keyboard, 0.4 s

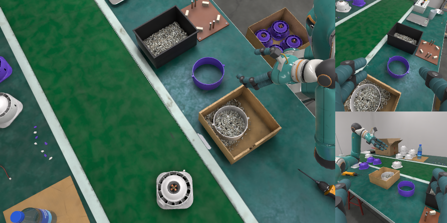R 315 794 920, -36 10 -93, -93 1 36, 126, tips 0 -75 146, 12 74 147, -12 74 147. L 193 820 462, -66 60 46, 53 -6 84, 84, tips 0 54 146, 12 -47 147, -12 -47 147. Camera 1146, -6 93 37, 100 7 0

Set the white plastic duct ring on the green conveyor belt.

L> a3 f85 s13 k7 q5 l12 x29 thumb 0 -11 0 index 0 13 0 middle 0 13 0
